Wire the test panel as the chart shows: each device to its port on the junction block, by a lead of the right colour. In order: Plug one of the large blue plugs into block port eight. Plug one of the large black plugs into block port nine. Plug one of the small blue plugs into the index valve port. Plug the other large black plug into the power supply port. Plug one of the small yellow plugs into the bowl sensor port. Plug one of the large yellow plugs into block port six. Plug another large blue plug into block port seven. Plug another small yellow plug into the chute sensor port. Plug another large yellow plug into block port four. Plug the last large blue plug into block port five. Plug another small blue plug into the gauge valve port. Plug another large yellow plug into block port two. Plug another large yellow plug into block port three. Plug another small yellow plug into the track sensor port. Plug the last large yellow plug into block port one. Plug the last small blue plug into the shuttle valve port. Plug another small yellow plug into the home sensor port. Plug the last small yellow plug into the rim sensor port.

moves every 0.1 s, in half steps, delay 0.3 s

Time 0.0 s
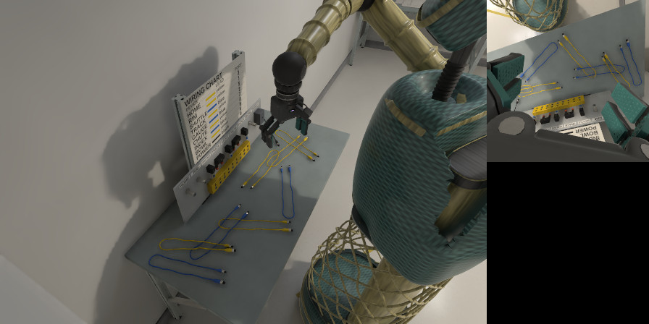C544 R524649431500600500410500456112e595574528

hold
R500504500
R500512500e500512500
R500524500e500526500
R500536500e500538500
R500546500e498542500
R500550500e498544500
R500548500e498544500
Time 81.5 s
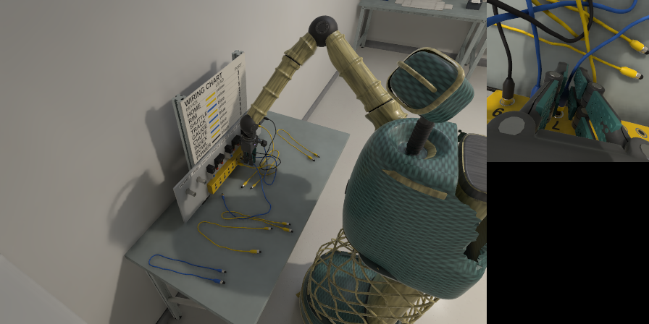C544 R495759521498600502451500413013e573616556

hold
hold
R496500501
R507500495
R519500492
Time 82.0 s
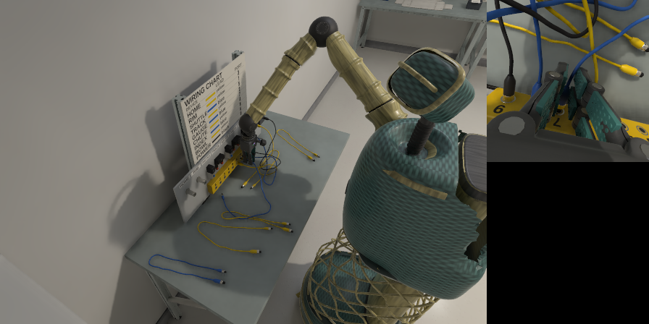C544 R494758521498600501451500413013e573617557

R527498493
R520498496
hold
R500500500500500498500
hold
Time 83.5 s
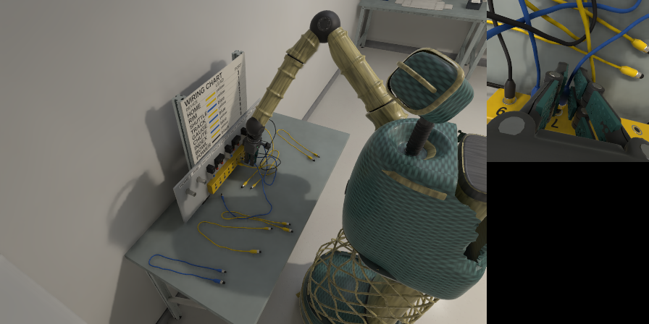C544 R496758520488599508451501413012e573609548

R493504503
R493506505
R493502505
R493498503
R494498503
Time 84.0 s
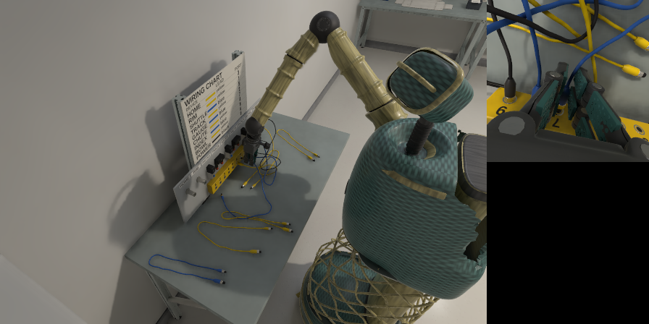C544 R495759521488599507451501413012e573609549

hold
hold
R493498503
R489498506
R489498506
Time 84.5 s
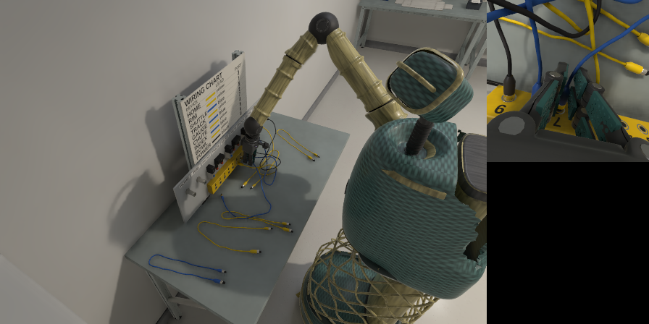C544 R494759522488599507451500413012e572610549

hold
hold
R489498506
R487498507
hold
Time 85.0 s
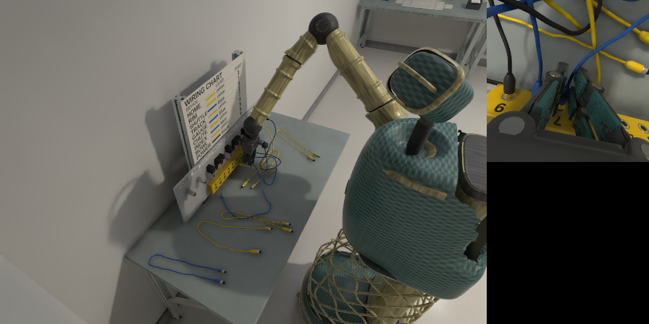C544 R493759522489599507451501413012e572611550

hold
hold
R500500500
R504500499
hold
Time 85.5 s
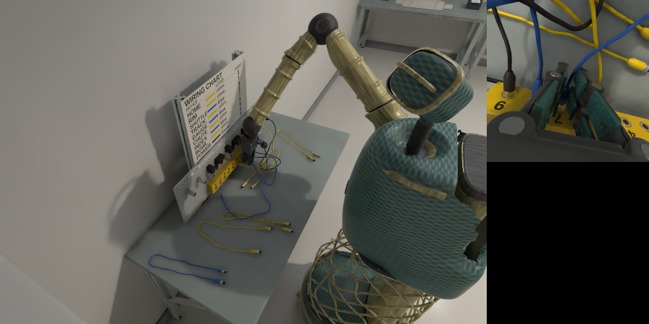C544 R492759522489599507451501413012e572611550

R504498497
hold
hold
R500498500
hold
hold
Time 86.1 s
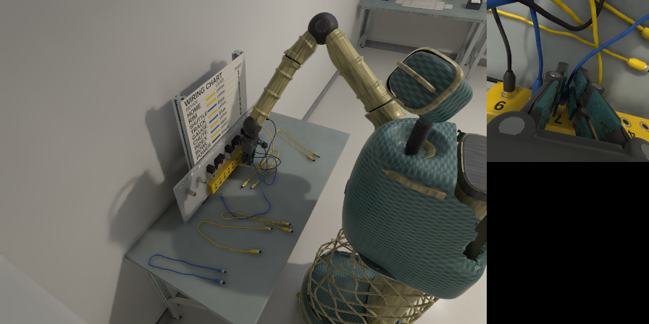C544 R492759522488599507451500413012e572610549

hold
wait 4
R500500500500500500515
R502498498
R504498497
hold
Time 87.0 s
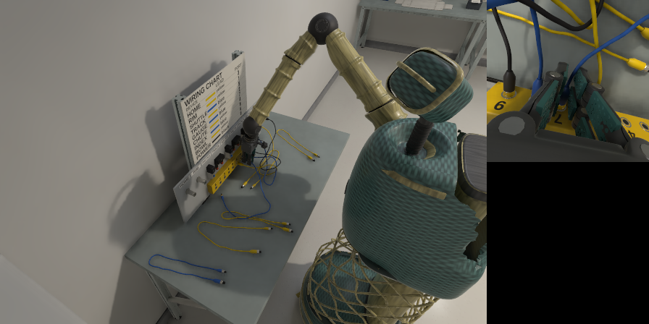C544 R492759522488599507451500413013e572611549

hold
hold
R502492498
R513470491
R525452481500496500500
R540456464500482498500e541476510
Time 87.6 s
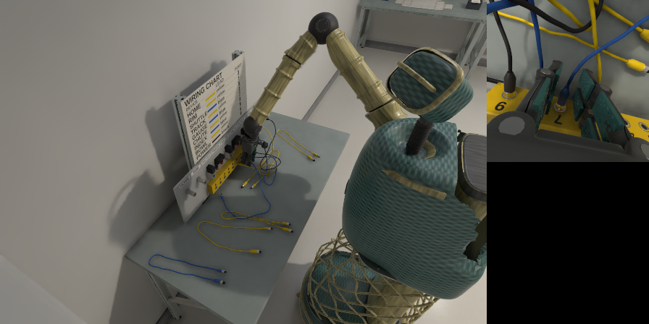C544 R493759522488599507451500413028e572610549

R545472450497464494504e536496526
R529490452496446491500e519520535
R508500458498434490507e502538540
R498506460498432490500e489546537
R496506460498432488503e481544528
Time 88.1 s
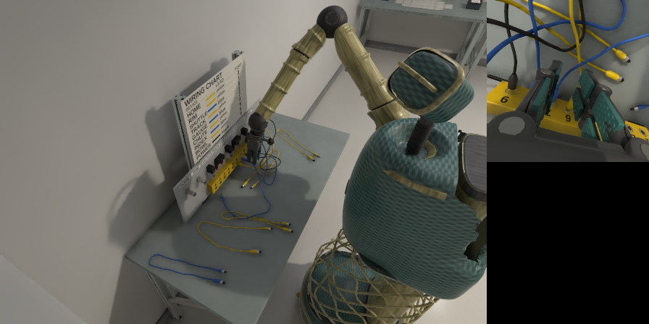C544 R500750515489599505463500407028e580605551

R496506460500432490500e475542517
R496508460502430489500e471536508
R497514462504430491500e465532499
R497516464504434491504e462528491
R498516468505444493500e465522488
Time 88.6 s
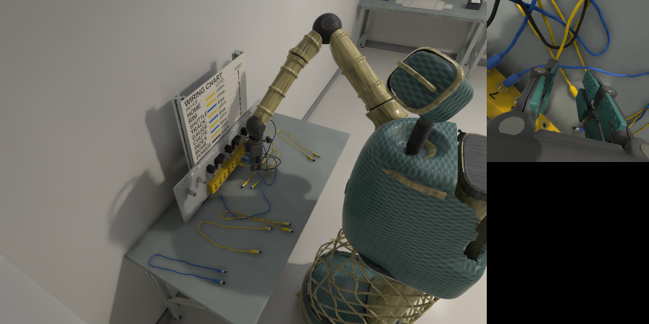C544 R501751504497600500525500403038e577615558

R499516476503458495500
R499510486502478498500
hold
hold
hold
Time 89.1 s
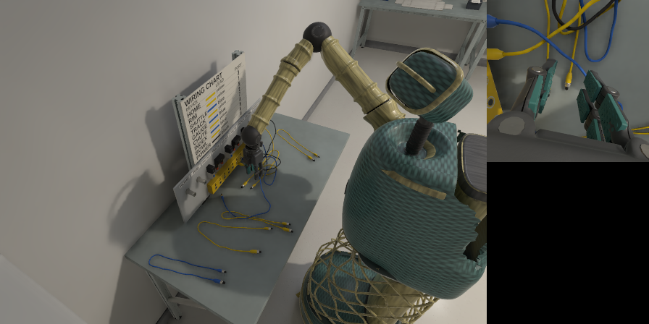C544 R500755495504600504572500430042e568622556

hold
hold
R500500500
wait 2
R496526491497496505482
R492552481493494507475
R492560481493496505500e472538503
R493550487494498503500e476534503
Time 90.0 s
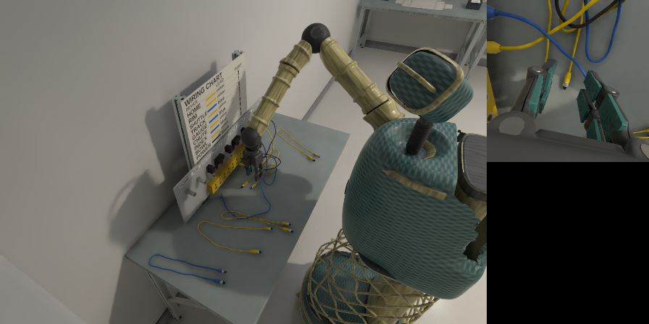C544 R500756495504600504574500432042e567622556

R497538493e482524500
R499528496e485516499
R500520500e491510498
R502516502e494506499
R507510507e503504506
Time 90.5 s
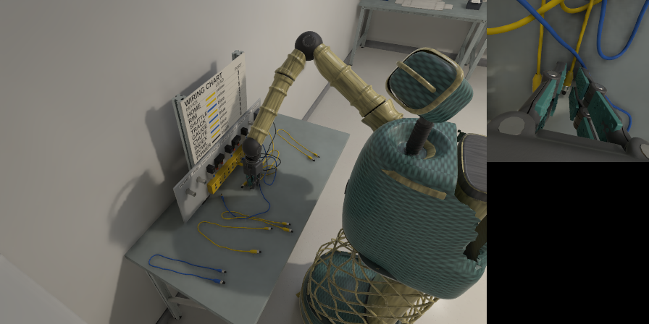C544 R499769491501600500576499435017e561630556

R513508516e511502512
R516510519e513502514
R516512517e510502510
Re505502505
hold
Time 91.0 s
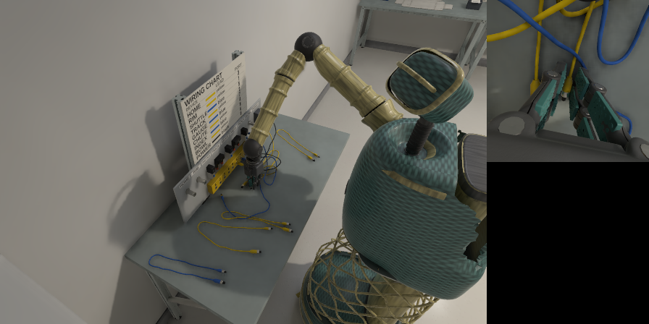C544 R500771493501600500576500435017e561631557

hold
hold
R503508504507498495500
R502506502514498489484
hold
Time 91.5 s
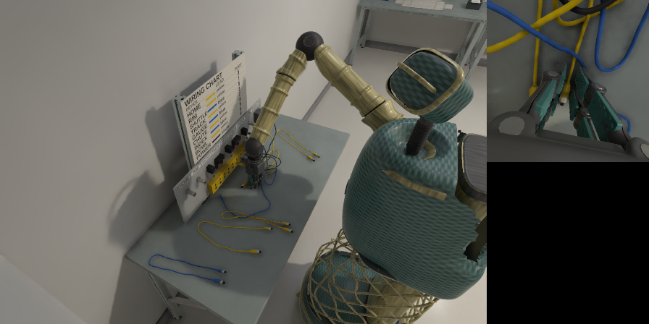C544 R501771494501600500576499435017e562631558

R500504500506500499500
hold
hold
hold
R500474500e514490508
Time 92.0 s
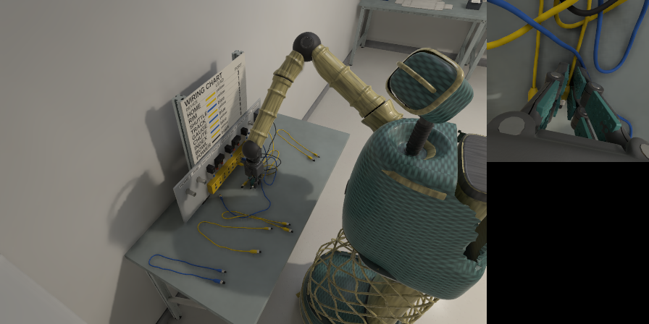C544 R501771494505600507576500435010e558630553

R500442502500502498500e531472510
R503414506500512500500e545456512
R506406511500524500500e553450512
R506416521500544500500e557450511
R508432531498564500500e557456509
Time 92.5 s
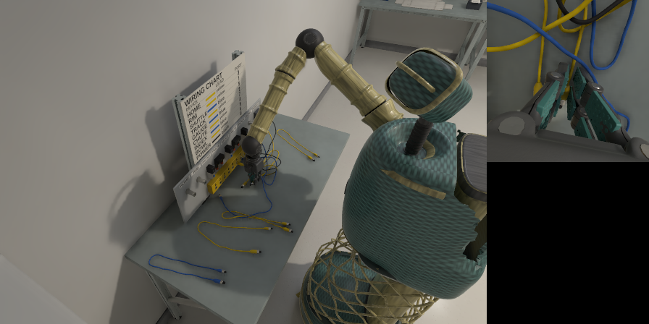C544 R501763495506600507575500434010e561627554

R511444537498572500500e554458508
R512446539500574500500e552460504
R511450537500574500500
R509452537500572500500
R508452539500572500500e548460495
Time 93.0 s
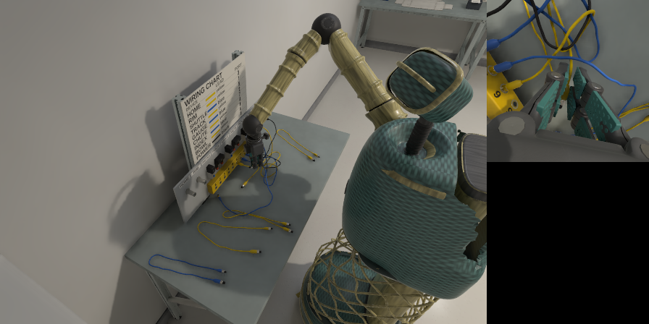C544 R504744502506600502533500406010e577614557

R500454543500572500500e544466494
R477464549502562500500e523478491
R452476556502548500500e499494494
R442490550502528500500e481508498
R450500534500512502500e476514501
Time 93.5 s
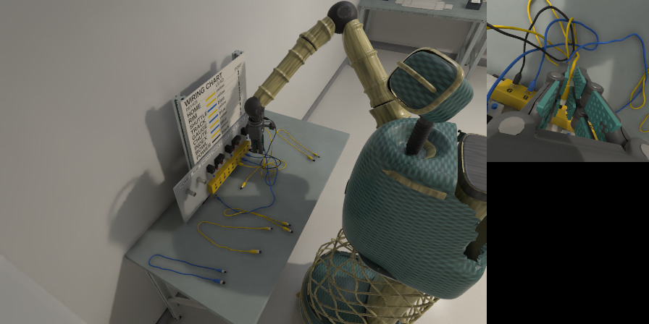C544 R505731513505600498467500406010e590603556

R470504516e484510499
R491500504e494504499
hold
hold
hold
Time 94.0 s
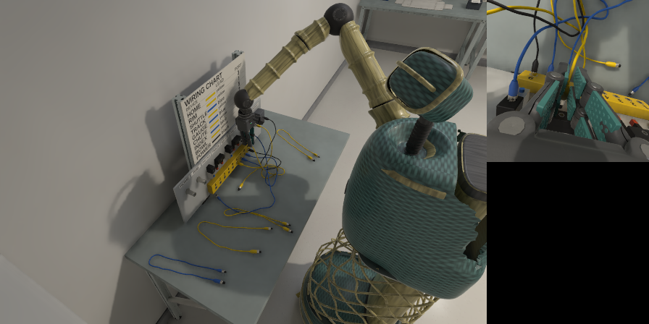C544 R494729523505600497450500413010e587605556

hold
R495496495500500498500
R489492494
R487494496500498498500
R490498502
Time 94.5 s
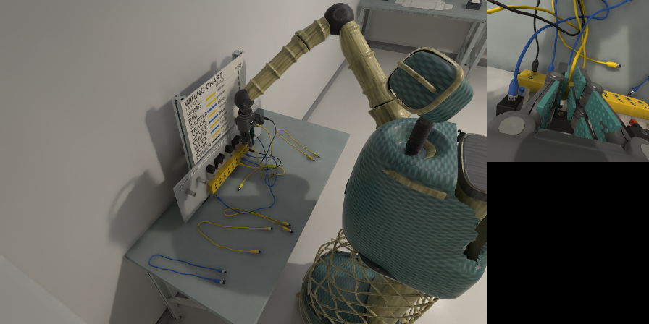C544 R494729523504600497450500413010e587605556

R493504505
R493506505
R493502503
R492498502
R491496504
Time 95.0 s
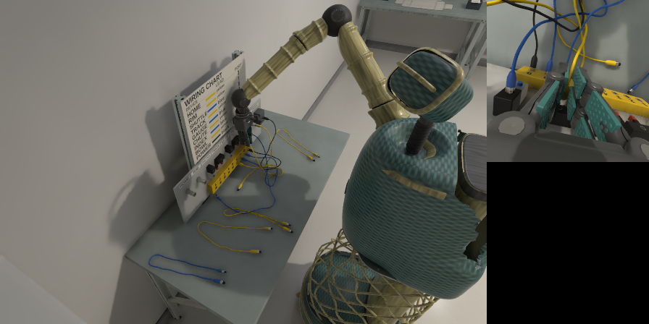C544 R491729523506600497451500413010e585606555

R487496507
R485496507
R485496507
hold
hold
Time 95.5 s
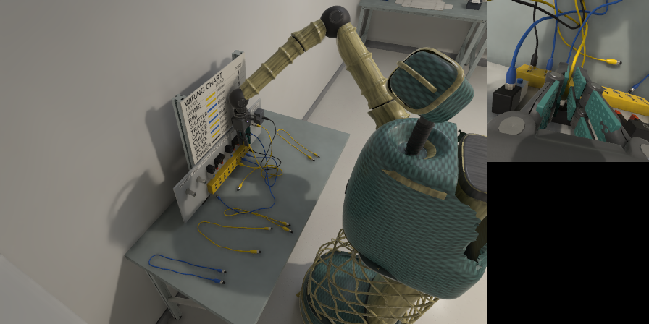C544 R490729524507600497451500413010e583607555

hold
R498498500
R502498498
hold
R502498498
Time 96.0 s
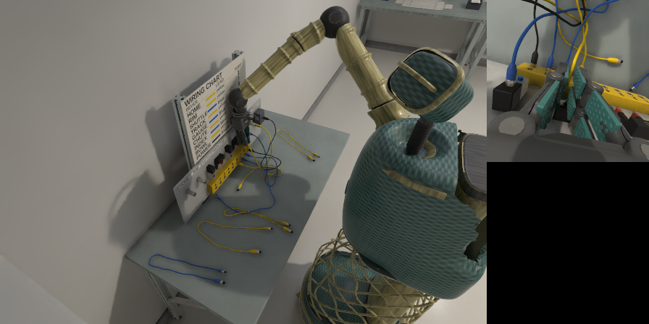C544 R489729524507600497451500413010e583607555

hold
hold
R502498498500500500517
hold
hold
hold
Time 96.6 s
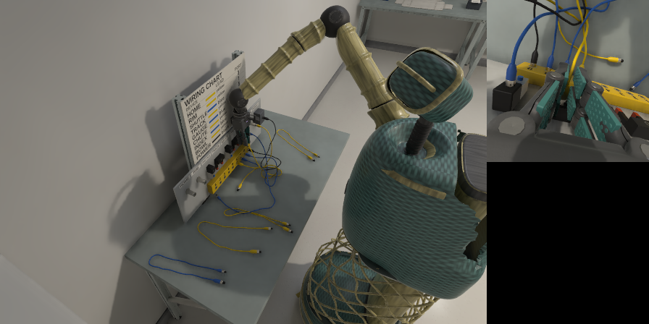C544 R489729524506600497451500413011e583607555

R500498500
hold
R507484495e513494504
R518460488e529482501
R530452474500488502500e536476499
R537466458500466502500e529484501
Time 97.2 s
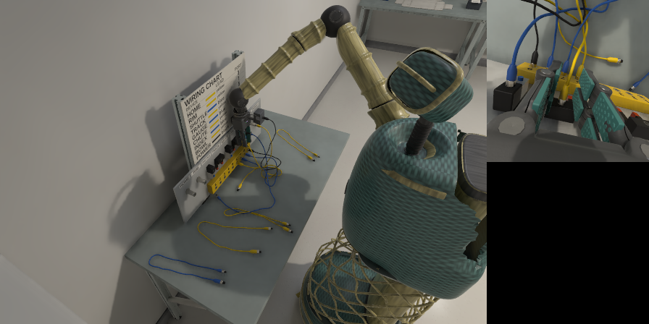C544 R489728524506600497451500413028e584606555

R523488453500448502504e509500506
R498502460500436502500e487516509
R481512465500428502500e472530512
R477520466500426502500e466536515
R477530466498428502505e464540513
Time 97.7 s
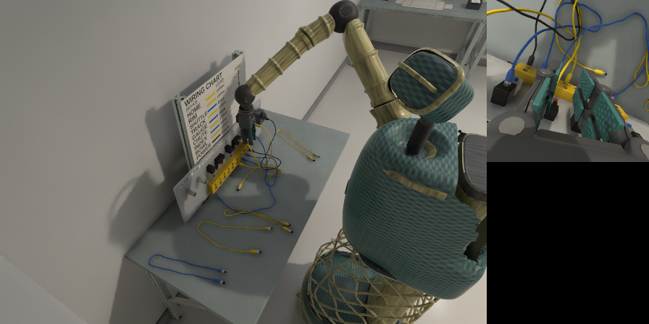C544 R495720516504600499471500404031e590603555

R477544468498428502500e460544514
R477560468499428504500e454552513
R477576468499428504500e449560512
R477590468496428503504e445568511
R477594468496428503500e443572509
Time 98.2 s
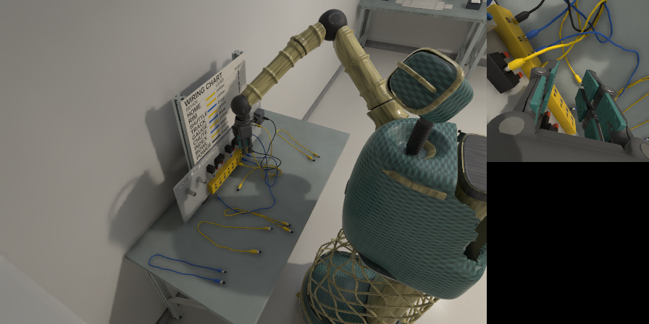C544 R490727507503600501537500407037e581612558

R480586471496436503500e450566506
R483570475497448505500e460554502
R489546484498466502500e474536501
R497520493500484502500
hold
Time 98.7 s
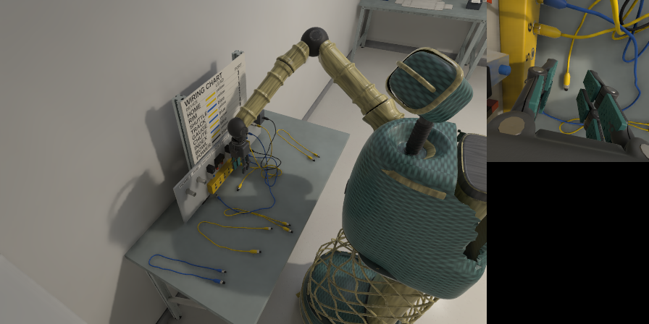C544 R484750499501600500586499449041e566630561

hold
hold
R504528499500500500486
R508554498500500500483
R508560498e482532501
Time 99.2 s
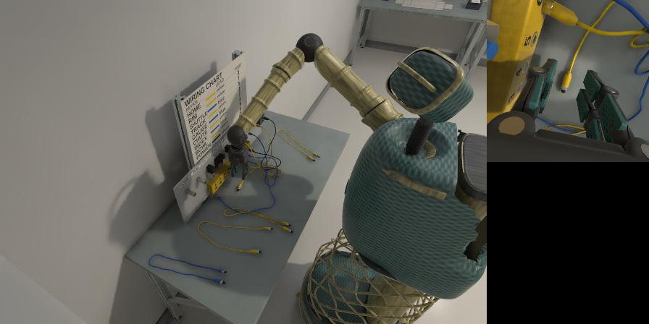C544 R482756496500600500593500464041e563634560

R504546499
R502536500
R500528498
R500522498
R500516500
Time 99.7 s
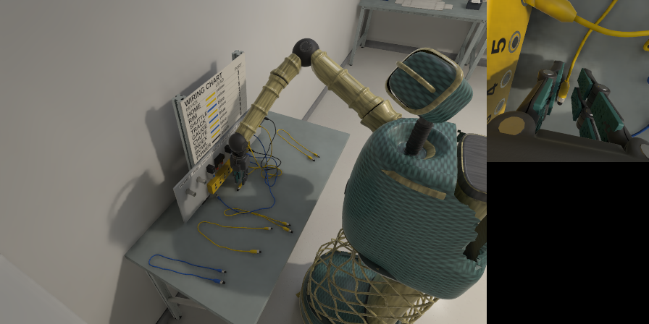C544 R484767496500600500593500464024e559640560

hold
hold
R500506500498500500490
R500506500498500500490
R502506500500500498480
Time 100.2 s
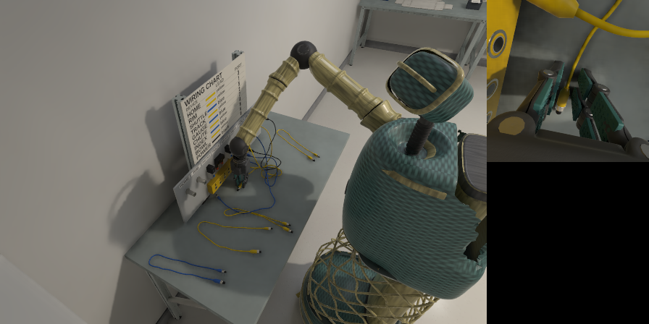C544 R484771496500600500593500464023e557641559

hold
hold
hold
hold
hold
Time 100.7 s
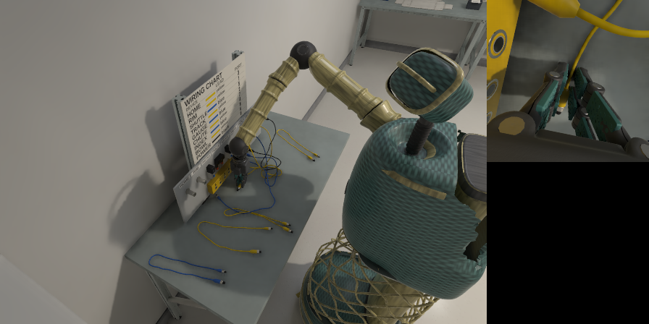C544 R484772496500600500593500464013e557641559

R502474500
R502442500500502500500e524472508
R502414498500514500500e534456508
R505410495500532500500e535446499
R507432493500552500500
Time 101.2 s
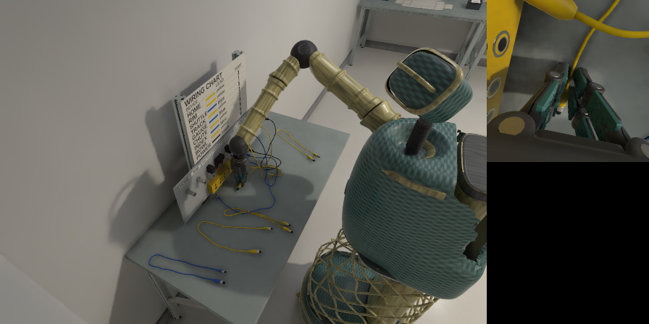C544 R484768496500600500593500464012e558640559

R511460492500568498500
R513478491500574498500e507458474
R513484491500574500500e505462475
R513492491500574500500e500462469
R513498491500574498500e497462464
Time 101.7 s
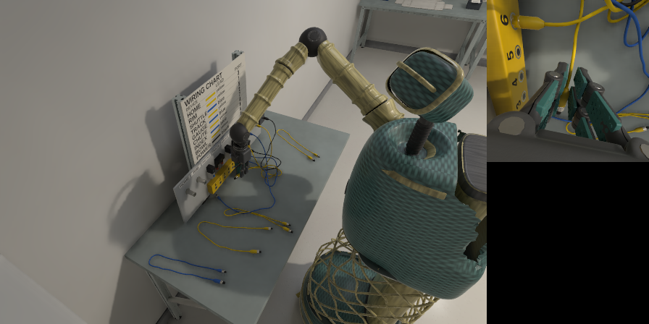C544 R486751495499600500569500428012e565627558

R512508489500574498500e492466461
R513512491502574500500e490468459
R513516491500574500500
R509516492500574500500
R496524501500566500500e477484458
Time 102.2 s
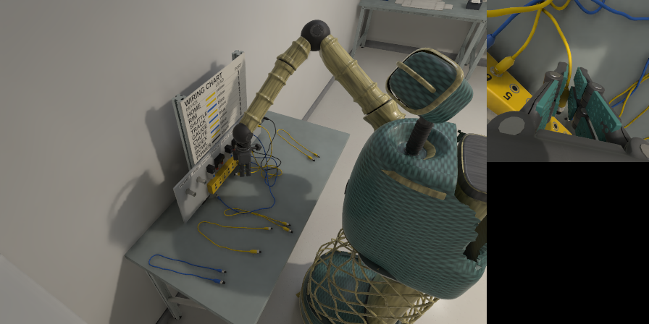C544 R489751493499600500507500400012e565617549

R480530510500552500500e472504471
R467528521500530500500e476518490
R462516524e482524503
R474506515
hold
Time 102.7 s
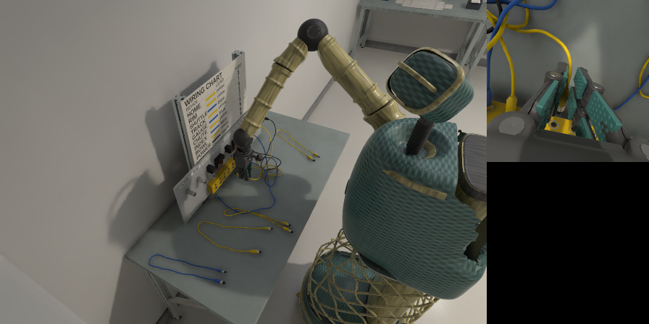C544 R488757493499600500452500412012e560612538

hold
hold
R493498497500500498500
R487494496
R487496498500500498500
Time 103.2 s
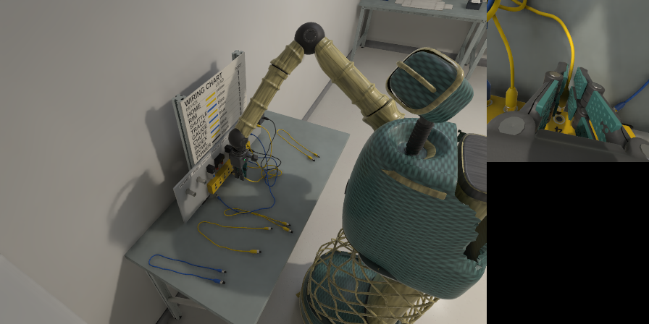C544 R483758496499600501450500413012e557615539

R492498502
R493504503
R491506504
R491504504
R491498504
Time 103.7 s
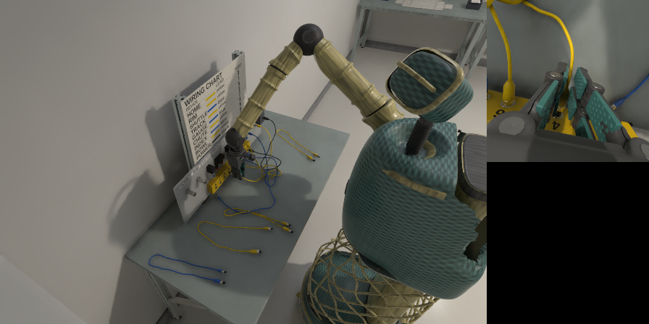C544 R481758496501600500450501413012e556616539

R487496509
R483498509
R480498512
R480498512501502504500
R482500510
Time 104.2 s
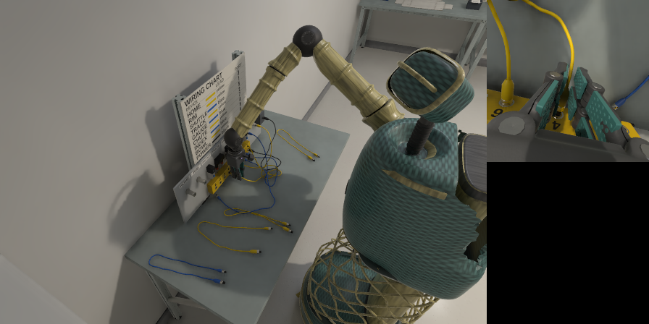C544 R480758496502600500450501413013e555618539

R483500509
hold
hold
R498500502
R509500496e507486495
R521498494e509486496
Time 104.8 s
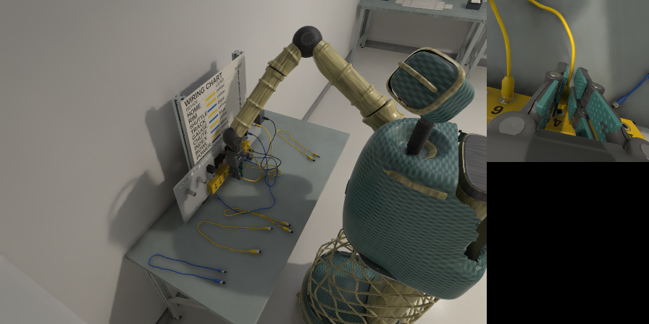C544 R479758497502600499450500413013e555619540

R527496493
R518498497
hold
hold
hold
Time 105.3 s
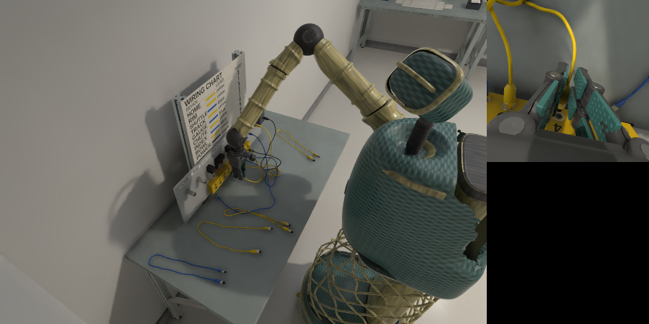C544 R482758496500600500450500414012e557616539

R494498499503500504500
R485498499505498507500
R487498498
R494498499
hold
